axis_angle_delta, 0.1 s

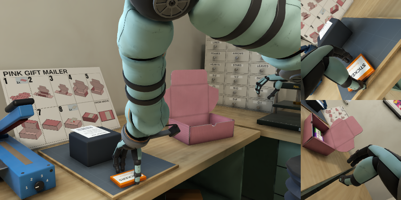R 525 -249 960, 38 22 -90, 58 70 42, 36, tips 13 15 105, 18 63 106, 4 63 105. L 381 447 826, 0 0 -100, -99 -13 0, 65, tips 13 -1 105, 18 -78 105, 3 -78 106. Base. Camera -162 688 1118, 86 -48 -17, -49 -87 1

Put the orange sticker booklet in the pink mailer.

right position: 0.0 0.0 0.0; gripper: 3.6; thumb: 0.0 0.0 0.0; index: 0.0 0.0 0.0; middle: 0.0 0.0 0.0
left position: 0.0 0.1 -0.3; thumb: 0.0 0.0 0.0; index: 0.0 0.0 0.0; middle: 0.0 0.0 0.0
base: 0.0 0.0 0.0
